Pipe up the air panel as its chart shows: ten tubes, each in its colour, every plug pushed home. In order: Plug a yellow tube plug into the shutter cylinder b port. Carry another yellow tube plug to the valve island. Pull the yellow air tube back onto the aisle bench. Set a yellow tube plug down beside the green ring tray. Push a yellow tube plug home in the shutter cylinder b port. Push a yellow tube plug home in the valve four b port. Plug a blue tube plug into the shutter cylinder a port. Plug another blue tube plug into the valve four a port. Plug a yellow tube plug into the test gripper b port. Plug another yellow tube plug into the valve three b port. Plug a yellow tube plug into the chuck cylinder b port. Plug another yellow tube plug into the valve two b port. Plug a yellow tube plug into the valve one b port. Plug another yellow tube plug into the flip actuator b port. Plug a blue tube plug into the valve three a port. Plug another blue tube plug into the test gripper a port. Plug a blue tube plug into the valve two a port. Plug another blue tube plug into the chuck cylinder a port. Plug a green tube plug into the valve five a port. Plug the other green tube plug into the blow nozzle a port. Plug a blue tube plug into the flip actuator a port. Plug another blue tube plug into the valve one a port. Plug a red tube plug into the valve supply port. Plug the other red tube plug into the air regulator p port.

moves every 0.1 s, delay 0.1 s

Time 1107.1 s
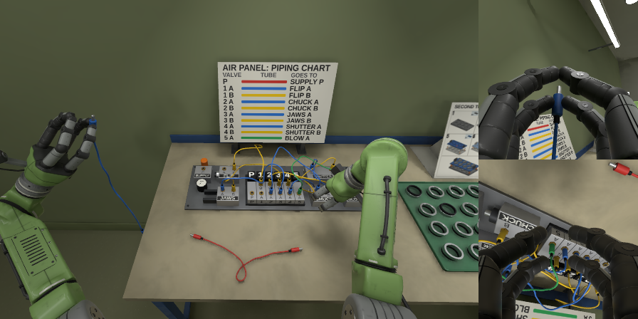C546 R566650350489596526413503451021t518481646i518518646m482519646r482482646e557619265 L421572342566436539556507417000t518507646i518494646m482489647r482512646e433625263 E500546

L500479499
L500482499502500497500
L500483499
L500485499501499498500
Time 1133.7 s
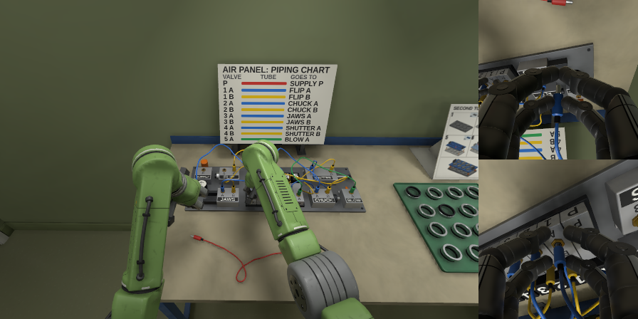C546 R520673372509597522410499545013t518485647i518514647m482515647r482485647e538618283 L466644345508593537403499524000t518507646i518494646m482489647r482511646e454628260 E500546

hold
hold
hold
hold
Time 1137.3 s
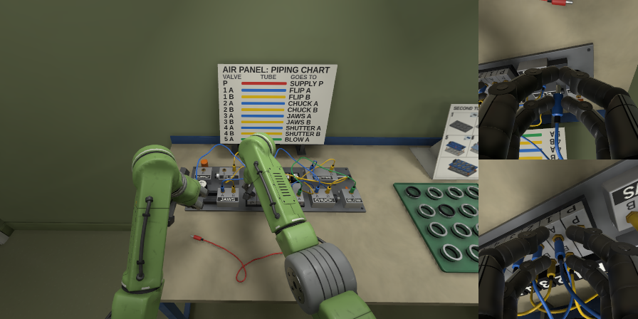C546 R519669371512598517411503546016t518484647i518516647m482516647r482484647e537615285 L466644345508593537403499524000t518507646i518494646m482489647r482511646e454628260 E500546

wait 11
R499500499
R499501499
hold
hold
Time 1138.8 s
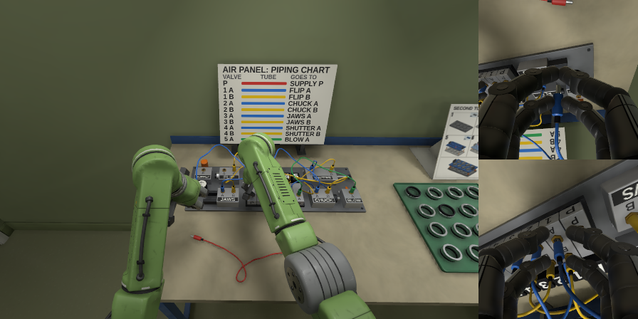C546 R519669371512598517411503546016t518484647i518516647m482516647r482484647e537615286 L466644345508593537403499524000t518507646i518494646m482489647r482511646e455628260 E500546

R500499499
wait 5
Rt500502500i500498500m500499500r500501500
Rt500505500i500494500m500495500r500505500
Rt500505500
Rt500505500i500494500m500495500r500505500
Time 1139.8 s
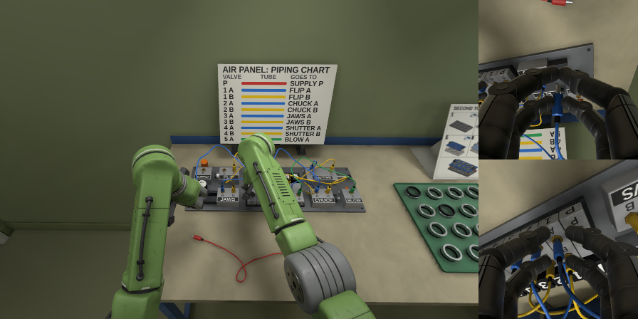C546 R518669371512598517411503546012t518486647i518514647m482515647r482485647e537615286 L466644345508593537403499524000t518507646i518494646m482489647r482511646e454628260 E500546

Rt500505500i500494500m500495500r500505500
Rt500505500i500494500m500495500r500505500
Rt500505500i500494500m500499500r500501500
R500501499t500506499i500493499m500500499
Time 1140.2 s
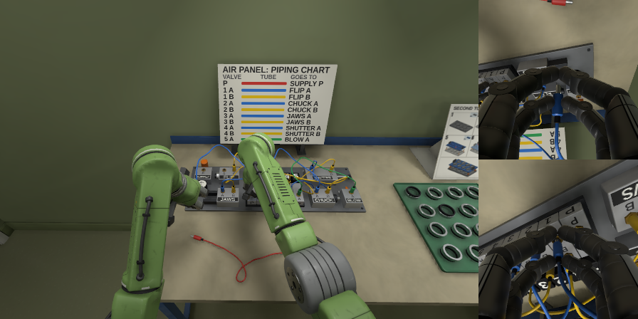C546 R518669371512598517411503546000t518492647i518507647m482510647r482490647e537615286 L466644345508593537403499524000t518507646i518494646m482489647r482511646e455628260 E500546

R501503499t500506499m500500499
R501505498t500505497i500491496m500492497r500508497
R501506498499500500500t500507496i500487494m500488496r500511496
R500507498t500507496
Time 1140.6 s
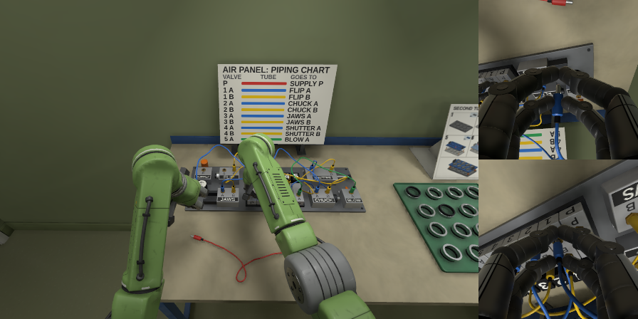C546 R519669371512598517411502546000t518494648i518506648m482511647r482490647e537615286 L466644345508593537403499524000t518507646i518494646m482489647r482511646e455628260 E500546

R500508499
R500509498
R501511498
R501513498
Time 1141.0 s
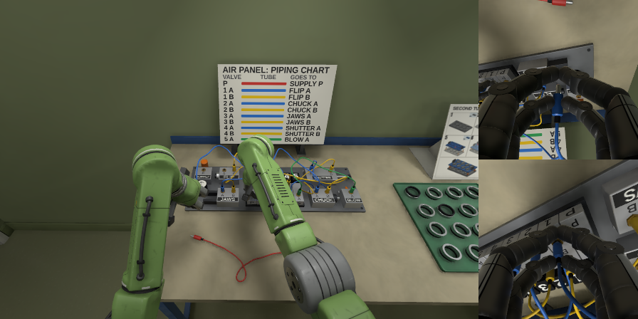C545 R518670372512598518411503546000t518494647i518505648m482509646r482491646e537615286 L466644345508593537403499524000t518507646i518494646m482489647r482511646e455629261 E500546

R501515497
R501516497
R501517497
R501518497
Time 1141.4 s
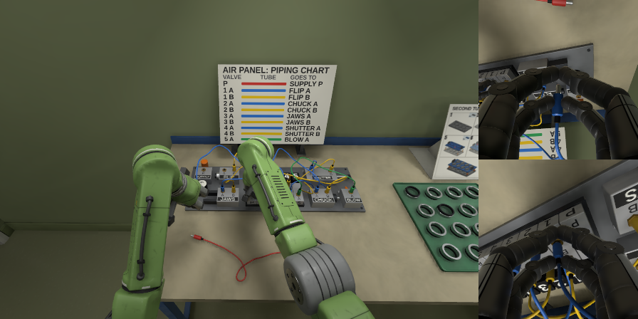C545 R519671373512597519411502546000t518494647i518505648m482509646r482490646e537616287 L466644346508593537403499524000t518507646i518494646m482489647r482511646e455629261 E500546

hold
hold
hold
hold
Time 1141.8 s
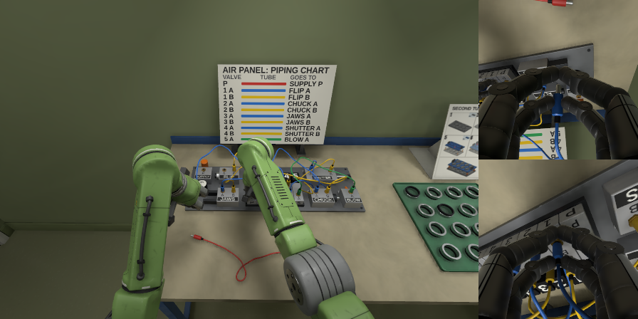C545 R519671373512597519411502546000t518494647i518505648m482509646r482490646e537616287 L466644346508593537403498524000t518507646i518494646m482489647r482511646e454629261 E500546

hold
hold
hold
hold
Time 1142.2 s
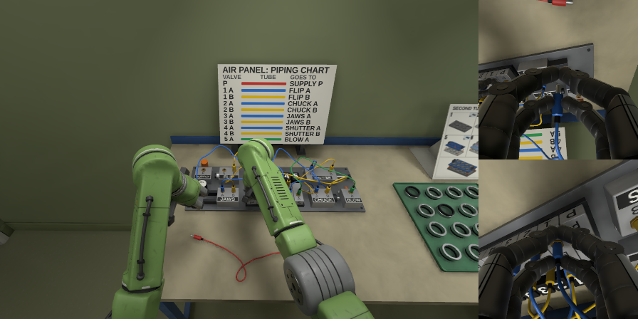C545 R519672372512597519411502546000t518494647i518505648m482509646r482490646e537616286 L466644345508593537403498524000t518507646i518494646m482489647r482511646e454628261 E500546

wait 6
R500510496
R500508497
R500506497
R500504497
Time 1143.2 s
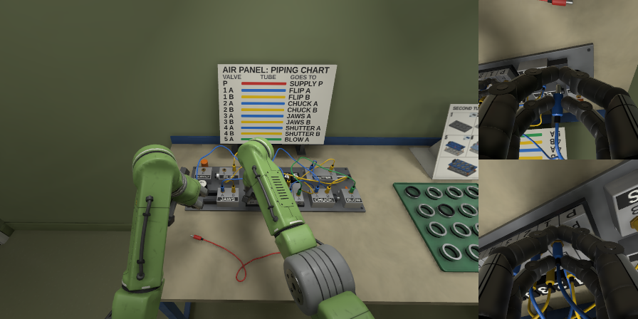C545 R519672372512598518411502546000t518494647i518505648m482509646r482490646e537616286 L466644345508593537403498524000t518507646i518494646m482489647r482511646e454628261 E500546

R500502497
R500500497
R499499498
R499497498
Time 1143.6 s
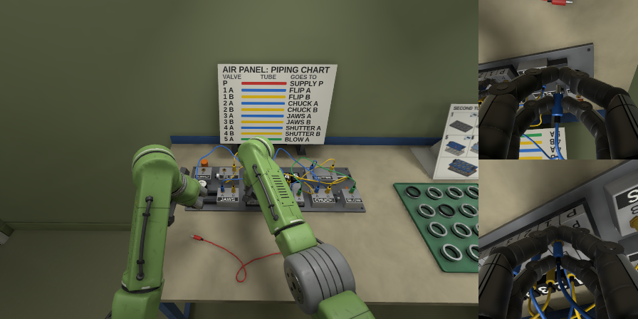C546 R519671371512598517411503546000t518494647i518505648m482509647r482491647e537616286 L466644345508593537403499524000t518507646i518494646m482489647r482511646e454628260 E500546

R499495498
R500494499t500508496i500487493m500489495r500512495
R500494499t500509496i500486493m500487495r500513495
Rt500510496i500485493m500486494r500514494
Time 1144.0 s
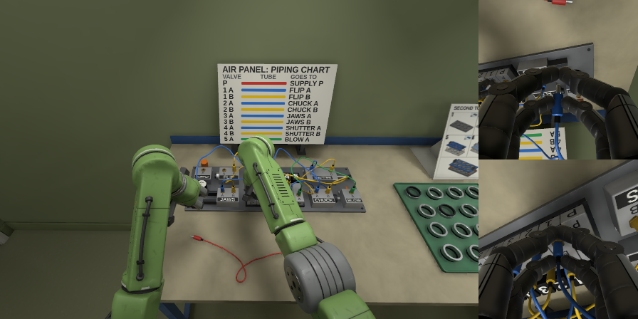C546 R519671371512598516411503546000t518494647i518505648m482509647r482491647e537615285 L466644345508593537403498524000t518507646i518494646m482489647r482511646e454628259 E500546

Rt500511495i500484492m500485493r500515493
Rt500512494i500482491m500484492r500517492
Rt500513494i500481490m500482491r500518491
Rt500514493i500480489m500481490r500519490
Ri500478488m500480489r500520489
Rt500515492i500477487m500479488r500521488
Rt500516492i500476486m500478488r500522488
Rt500517491i500475485m500477487r500523487
Ri500474484m500476486r500524486
